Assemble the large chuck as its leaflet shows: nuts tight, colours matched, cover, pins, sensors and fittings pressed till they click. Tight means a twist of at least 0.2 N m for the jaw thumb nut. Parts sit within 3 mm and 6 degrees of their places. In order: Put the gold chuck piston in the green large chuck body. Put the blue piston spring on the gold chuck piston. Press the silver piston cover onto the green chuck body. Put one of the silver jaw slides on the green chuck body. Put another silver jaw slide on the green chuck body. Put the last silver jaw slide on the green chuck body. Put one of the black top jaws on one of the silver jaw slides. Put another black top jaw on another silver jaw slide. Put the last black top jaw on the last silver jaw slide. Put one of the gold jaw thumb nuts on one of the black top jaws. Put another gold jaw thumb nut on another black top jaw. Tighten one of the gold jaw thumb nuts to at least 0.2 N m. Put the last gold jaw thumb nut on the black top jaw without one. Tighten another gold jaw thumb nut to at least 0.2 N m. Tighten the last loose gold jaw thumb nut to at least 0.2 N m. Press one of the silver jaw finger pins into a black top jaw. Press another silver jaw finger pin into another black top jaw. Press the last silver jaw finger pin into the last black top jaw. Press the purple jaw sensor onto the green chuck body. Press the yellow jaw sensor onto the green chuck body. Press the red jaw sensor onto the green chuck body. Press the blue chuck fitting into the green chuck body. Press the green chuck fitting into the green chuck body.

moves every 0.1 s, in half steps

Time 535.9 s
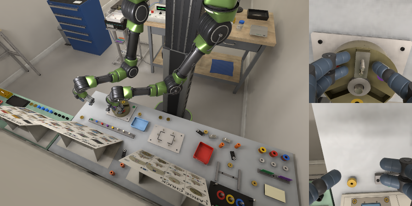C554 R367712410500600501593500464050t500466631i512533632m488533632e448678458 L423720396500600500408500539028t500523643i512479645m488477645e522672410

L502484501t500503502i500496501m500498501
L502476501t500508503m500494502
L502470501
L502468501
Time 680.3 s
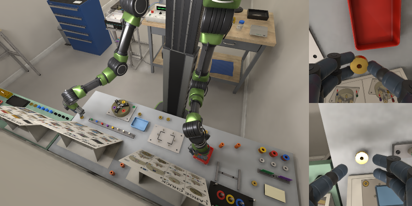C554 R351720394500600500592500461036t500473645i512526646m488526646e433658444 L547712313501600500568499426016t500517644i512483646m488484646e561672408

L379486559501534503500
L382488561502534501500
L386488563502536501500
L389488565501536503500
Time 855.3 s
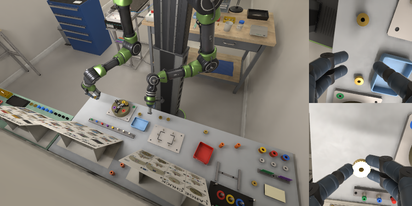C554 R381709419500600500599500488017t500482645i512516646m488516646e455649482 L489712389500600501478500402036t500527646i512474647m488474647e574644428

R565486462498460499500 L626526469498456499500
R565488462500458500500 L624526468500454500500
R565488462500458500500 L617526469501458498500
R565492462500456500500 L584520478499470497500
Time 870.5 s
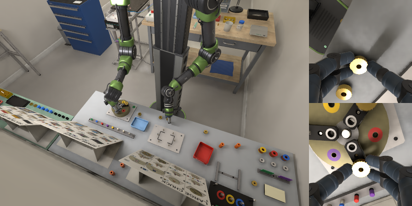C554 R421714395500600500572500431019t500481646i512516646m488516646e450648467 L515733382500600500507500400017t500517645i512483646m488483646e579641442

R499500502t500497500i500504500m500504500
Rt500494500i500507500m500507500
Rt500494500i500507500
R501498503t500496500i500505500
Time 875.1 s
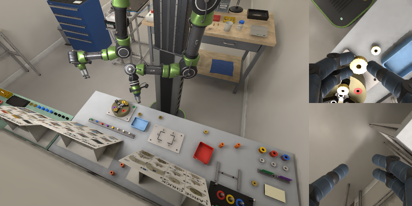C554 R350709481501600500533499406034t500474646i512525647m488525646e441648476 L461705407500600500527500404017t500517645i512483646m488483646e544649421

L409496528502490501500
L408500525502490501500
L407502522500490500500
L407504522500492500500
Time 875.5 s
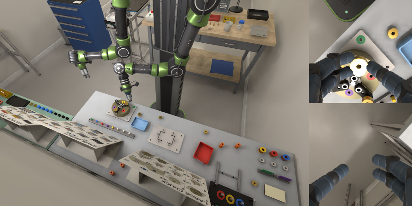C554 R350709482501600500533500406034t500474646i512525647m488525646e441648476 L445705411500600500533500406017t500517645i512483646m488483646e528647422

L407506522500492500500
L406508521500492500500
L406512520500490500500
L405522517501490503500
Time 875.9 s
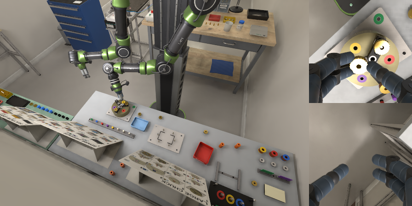C554 R350709482501600500533500406034t500474646i512525647m488525646e441648476 L429707415501600500538500407017t500517645i512483646m488483646e510641424

L409528514501490503500
L436522509
hold
L492502503
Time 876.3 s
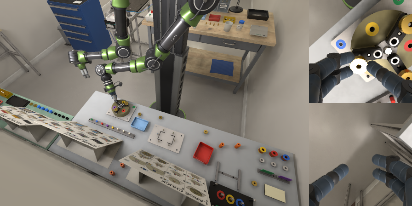C554 R349709482501600500533500406034t500474646i512525647m488525646e441648476 L418711416500600501541501409017t500517645i512483646m488483646e495633425

hold
hold
hold
hold
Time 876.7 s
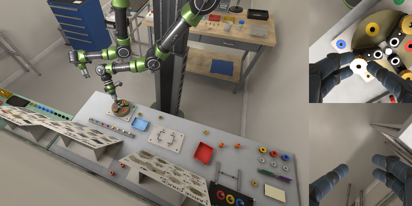C554 R350709482501600500533500406034t500474646i512525647m488525646e441648476 L418711416499600501541501409017t500517645i512483646m488483646e495633425

hold
L504500500
L506500501
L508502502
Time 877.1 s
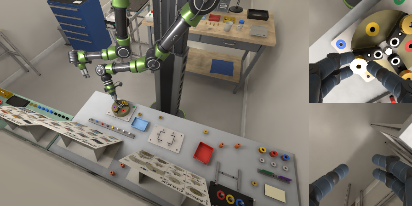C554 R350709482501600500533500406034t500474646i512525647m488525646e441648476 L418711416499600501541501409017t500517645i512483646m488483646e495633425

L506502501
L506502501
L506502501
hold
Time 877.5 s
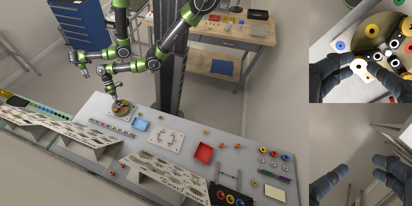C554 R350709482501600500533500406034t500474646i512525647m488525646e441648476 L419712416499600501541501409017t500517645i512483646m488483646e495634425

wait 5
L504498500
hold
hold
hold
hold
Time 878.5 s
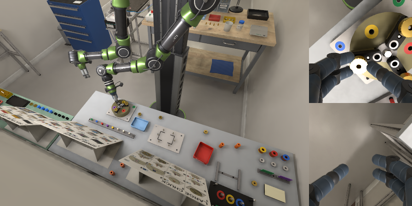C554 R350709482501600500533500406034t500474646i512525647m488525646e441648476 L419712416499600501541501409017t500517645i512483646m488483646e496634425

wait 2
L502500501
hold
L502500501
L502502501
hold
L502502501
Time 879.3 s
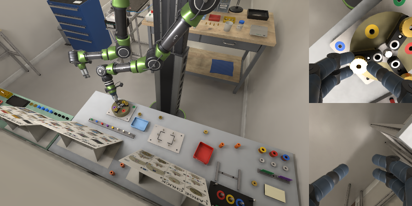C554 R350709482501600500533500406034t500474646i512525647m488525646e441648476 L419712416499600501541501409017t500517645i512483646m488483646e496634425

L504502502
L504502502
L504502502
L504504500
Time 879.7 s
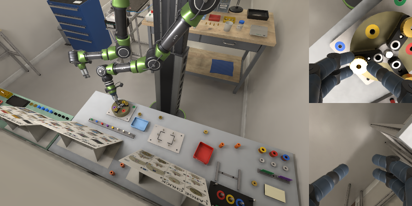C554 R350709482501600500533500406034t500474646i512525647m488525646e441648476 L419713416499600501541501409017t500517645i512483646m488483646e495633425

hold
L503502499
L502502501
L504502502
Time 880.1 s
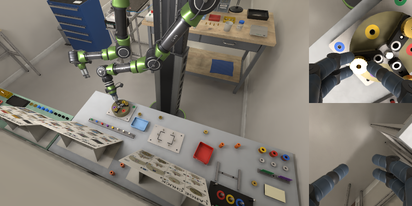C554 R350709482501600500533500406034t500474646i512525647m488525646e441648476 L419714416499600501541501409017t500517645i512483646m488483646e495633425

L504502502
hold
L504502500
L502498501
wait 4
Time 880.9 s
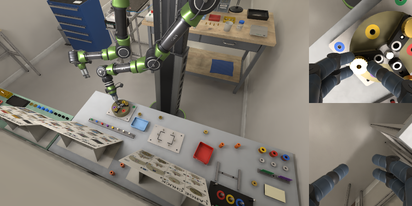C554 R350709482501600500533500406034t500474646i512525647m488525646e441648476 L419714416499600501541501409017t500517645i512483646m488483646e495633425

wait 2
Lt500491497i500505499
L504500502500502500500
L504500502500514500500
L504500502500530500500t500493497m500505498
L503500499499542502500t500494498i500504499m500505499
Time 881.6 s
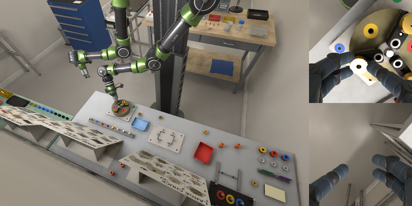C554 R350709482501600500533500406034t500474646i512525647m488525646e441648476 L419714416500600501532501405017t500517644i512483646m488483646e496634425

L503500499499548502500t500493497
L502500501499550502500t500492497i500506498m500506498
L502500501500552500500m500507498
L502500501500552500500
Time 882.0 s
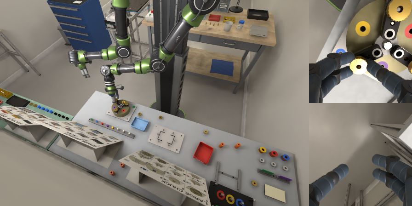C554 R350709482501600500533500406034t500474646i512525647m488525646e441648476 L419714416500600501504501400017t500517644i512483646m488483646e502637425

L502500501500550500500
L502500501499550502500
L502500501499550502500
L502500501499550502500
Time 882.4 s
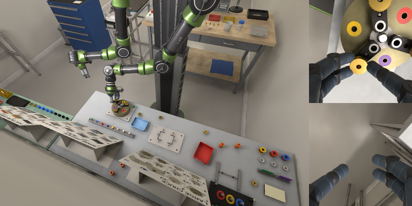C554 R350709482501600500533500406034t500474646i512525647m488525646e441648476 L419714416500600501475501403017t500517644i512483646m488483646e507640425

L502500501499550502500
L502500501499550502500
L502500501499550502500
L502500501499550502500
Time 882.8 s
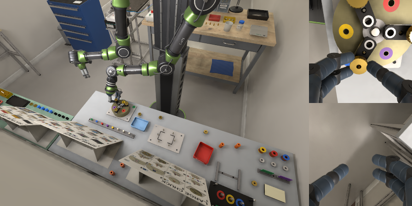C554 R350709482501600500533500406034t500474646i512525647m488525646e441648476 L418714416500600501448500414017t500517644i512483646m488483646e512642424

L502500501500550500500
L502500501500550500500
L502500501499550502500
L502500501499550502500
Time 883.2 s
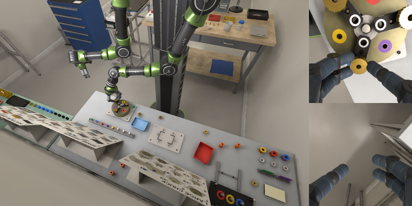C554 R350709482501600500533500406034t500474646i512525647m488525646e441648476 L418714416500600501426500433017t500517644i512483646m488483646e516644423

L502500501499552502500
L502500501500552500500
L502500501500550500500
L502500501499550502500
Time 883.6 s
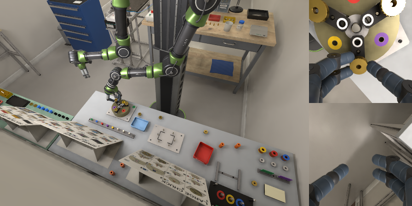C554 R350709482501600500533500406034t500474646i512525647m488525646e441648476 L418714416500600500410500457017t500517644i512483646m488483646e519645422

L502500501501548503500
L502500501501536503500
hold
hold
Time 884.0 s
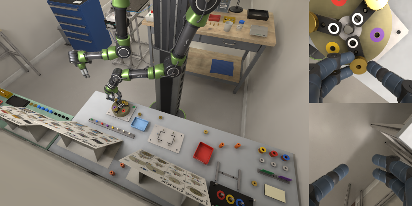C554 R350709482501600500533500406034t500474646i512525647m488525646e441648476 L418714416500600501403500475017t500517644i512483646m488483646e521645421

L502500501500502500500
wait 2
Lt500496498i500503499m500504498
Lt500499500i500501500m500501500
Lt500501500i500499500m500499500
Lt500503500i500497500m500497500
Lt500504500i500496500m500496500
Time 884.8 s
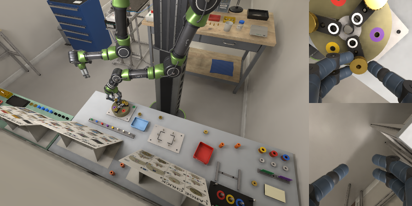C554 R350709482501600500533500406034t500474646i512525647m488525646e441648476 L418714416500600501403500475020t500519644i512481646m488481646e521645421

Lt500505500i500495500m500495500
Lt500505501i500496500
Li500497500
L503498499500484500500m500498501
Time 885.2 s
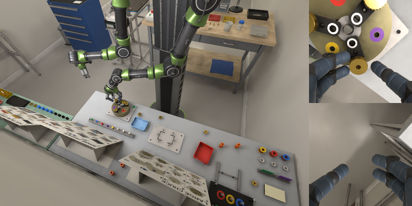C554 R350709482501600500533500406034t500474646i512525647m488525646e441648476 L418714416500600501403500475030t500524645i512476646m488477646e521645421

L504498500500454500500
L504498500500424500500t500501500
L504498500500406500500
L503498499500400500500
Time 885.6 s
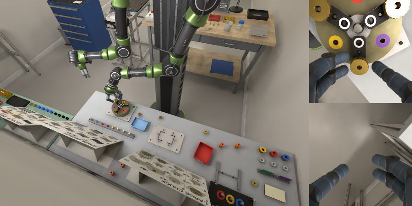C554 R350709482501600500533500406034t500474646i512525647m488525646e441648476 L419714416500600501417501444033t500525645i512476646m488475647e519644422

L503498499500398500500
L503498499499396502500
L504498500498396499500
L504498500498396499500
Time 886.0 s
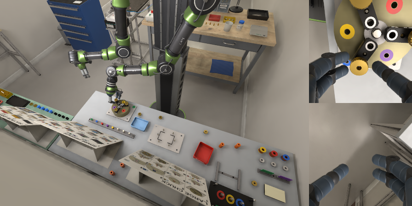C554 R350709482501600500533500406034t500474646i512525647m488525646e441648476 L419714416499600501462501407033t500525645i512476646m488475647e511642424

L504498502498398499500
L504498502500398500500
L504498502500398500500
L504498500501398498500
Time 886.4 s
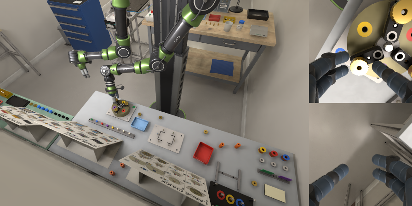C554 R350709482501600500533500406034t500474646i512525647m488525646e441648476 L419714416499600501520501402033t500525645i512476646m488475647e500636425

L504498500501398498500
L504496500501398498500
L504496502501396498500
L504496502501396498500
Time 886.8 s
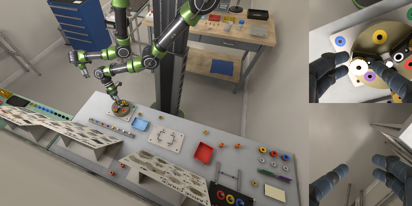C554 R350709482501600500533500406034t500474646i512525647m488525646e441648476 L419714416498600501571501430033t500525645i512476646m488475647e489629424

L504498502501398498500
L504498502501398498500
L504496502501398498500
L504496502501398498500
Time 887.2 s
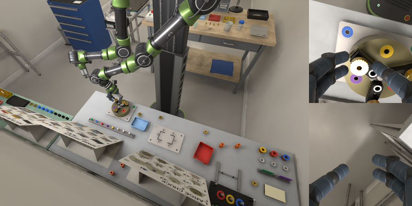C554 R350709482501600500533500406034t500474646i512525647m488525646e441648476 L419714417499600500598501481033t500525645i512476646m488475647e481622421

L504496502501398498500
L504496502502396501500
L503498504502396501500
L504498502502398501500
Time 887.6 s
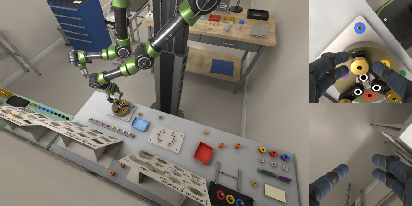C554 R350709482501600500533500406034t500474646i512525647m488525646e441648476 L419714417499600500592501540033t500525645i512476646m488475647e483624416

L504498502503398499500
L504498502503398499500
L502498501502398501500
L502498501502398501500
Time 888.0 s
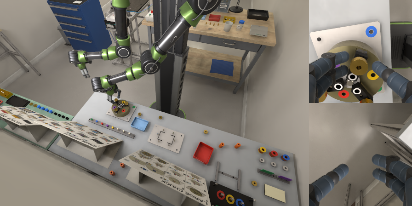C554 R350709482501600500533500406034t500474646i512525647m488525646e441648476 L419714417499600500554500584033t500525645i512476646m488475647e491630413

L502498501502398501500
L502498501502396501500
L502500501500396500500
L502500501502398501500
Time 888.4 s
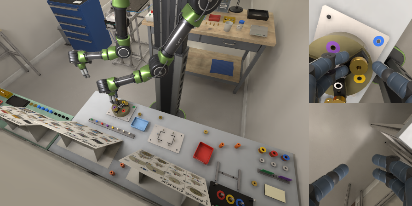C554 R350709482501600500533500406034t500474646i512525647m488525646e441648476 L418714417500600500498500600033t500525645i512476646m488475647e502637414

L502498501502398501500
L503498499502398501500
L503498499500398500500
L502498501502412501500
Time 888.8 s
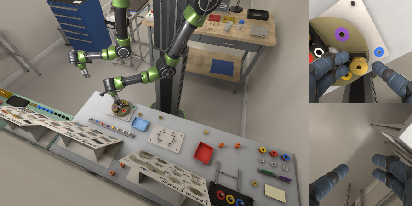C554 R350709482501600500533500406034t500474646i512525647m488525646e441648476 L418714417500600500443500582033t500525645i512476646m488475647e512642416

L502498501501444503500
hold
L502500501499492502500
L502500501
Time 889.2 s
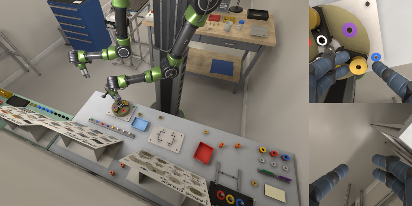C554 R350709482501600500533500406034t500474646i512525647m488525646e441648476 L418714417499600501425499566033t500525645i512476646m488475647e516644417

hold
hold
L504498500t500497500i500503500m500503500
Li500502499m500503499
L505498498i500502500m500503500
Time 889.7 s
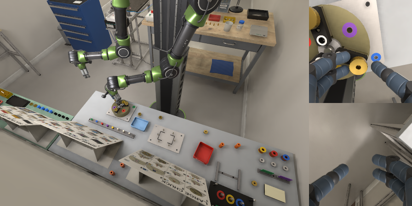C554 R350709482501600500533500406034t500474646i512525647m488525646e441648476 L418714417499600500424499566029t500524645i512477646m488477647e516644417

Lt500497499i500502500m500503499
Lt500500501i500501500m500501500
Lt500500501i500501500
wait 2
Lt500494499i500504500m500504500
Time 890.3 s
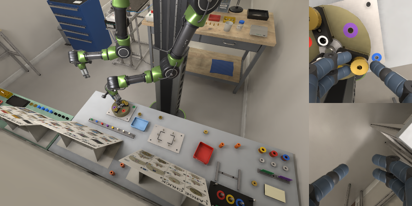C554 R350709482501600500533500406034t500474646i512525647m488525646e441648476 L418714416499600500425499566026t500522646i512479646m488479646e516644417

hold
Lt500494499i500504500m500505500
Lt500500499i500504500m500505500
Lt500501500i500504500m500499500
Lt500496499i500501500m500502499
Lt500490497i500503498m500505498
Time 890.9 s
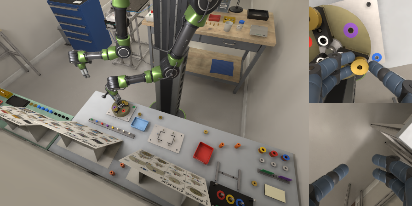C554 R350709482501600500533500406034t500474646i512525647m488525646e441648476 L418714416499600500425499566019t500519645i512483647m488482647e516644417

Lt500487495i500506497m500509497
Lt500491497i500505498m500507498
Li500506498
Lm500508498
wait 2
L504498502500516500500
